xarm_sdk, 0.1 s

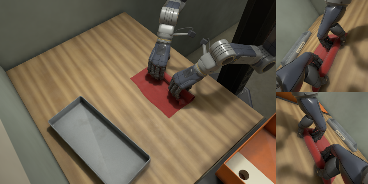R 494 -55 837, 0 0 -100, 84 54 0, 34, tips 16 21 125, 21 73 126, 4 68 125, -12 69 122, -27 72 110. L 492 61 837, 0 0 -100, -85 52 0, 34, tips 16 -22 125, 21 -73 126, 4 -68 125, -13 -69 121, -28 -69 109. Base. Camera 927 405 1574, -32 -49 -81, -80 60 -5
right.set_servo_cartesian([493.8, -54.7, 836.7, -180.0, -0.1, 122.5])
right.set_gripper_position(304)
right.move_thumb(15.6, 21.3, 124.8)
right.move_index(20.9, 72.8, 125.9)
right.move_middle(4.2, 68.5, 125.4)
right.move_ring(-12.1, 69.0, 121.8)
right.move_little(-27.3, 72.3, 109.6)
left.set_servo_cartesian([492.2, 61.4, 836.8, -180.0, 0.1, -121.5])
left.set_gripper_position(299)
left.move_thumb(15.7, -21.9, 124.7)
left.move_index(21.1, -73.2, 125.7)
left.move_middle(4.0, -68.2, 125.3)
left.move_ring(-12.8, -68.9, 121.4)
left.move_little(-28.1, -68.9, 108.9)
base.move(0.0, 0.0, 0.0)

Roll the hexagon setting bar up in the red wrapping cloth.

right.set_servo_cartesian([493.7, -54.8, 836.8, -179.9, -0.1, 122.5])
right.set_gripper_position(140)
right.move_thumb(15.2, 26.3, 124.3)
right.move_index(20.9, 71.2, 125.5)
right.move_middle(4.2, 63.3, 125.4)
right.move_ring(-12.1, 63.9, 121.8)
right.move_little(-27.3, 64.9, 109.6)
left.set_servo_cartesian([492.0, 61.3, 837.0, -180.0, 0.1, -121.5])
left.set_gripper_position(141)
left.move_thumb(14.7, -26.5, 124.7)
left.move_index(21.1, -72.4, 125.5)
left.move_middle(4.0, -63.1, 125.3)
left.move_ring(-12.8, -62.8, 121.4)
left.move_little(-27.1, -64.2, 108.9)
